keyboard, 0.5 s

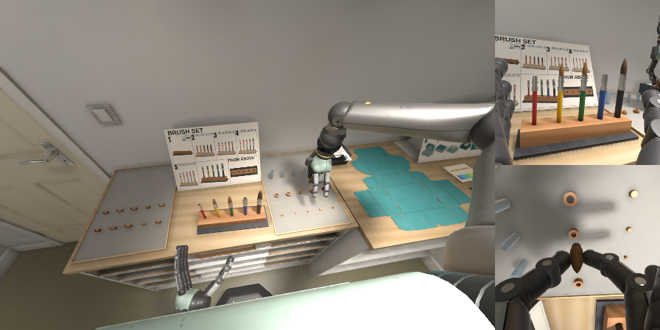R 278 570 433, 0 100 1, 15 1 -99, 9, tips 0 -15 144, 23 85 142, 0 12 146, -23 78 145. L -125 538 122, 19 -31 93, 98 0 -20, 126, tips 0 76 145, 23 -74 147, 0 -74 147, -23 -74 147. Base. Head -8 48. Camera 702, 0 74 67, 100 0 0

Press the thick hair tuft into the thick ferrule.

R> a68 r69 s27 x9
